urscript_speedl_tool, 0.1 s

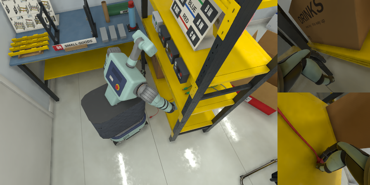R 395 1514 845, 35 93 11, -29 0 96, 14, tips 13 26 105, 17 54 106, 3 52 106. L -2 1463 1075, 28 96 -3, -23 4 -97, 44, tips 13 -11 105, 18 -67 105, 3 -68 105. Base. Camera 1829, -4 86 50, 100 5 0

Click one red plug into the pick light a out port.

speedl(in_tool([0.000, 0.000, 0.000, 0.00, 0.00, 0.00]), a=5) # right
rq_move(255) # right
set_thumb([0.000, 0.000, 0.000]) # right
set_index([0.000, 0.010, -0.003]) # right
set_middle([0.000, 0.020, -0.001]) # right
speedl(in_tool([0.000, 0.000, 0.000, 0.00, 0.00, 0.00]), a=5) # left
rq_move(116) # left
set_thumb([0.000, 0.000, 0.000]) # left
set_index([0.000, 0.000, 0.000]) # left
set_middle([0.000, 0.000, 0.000]) # left
set_base([0.000, 0.000, 0.00])
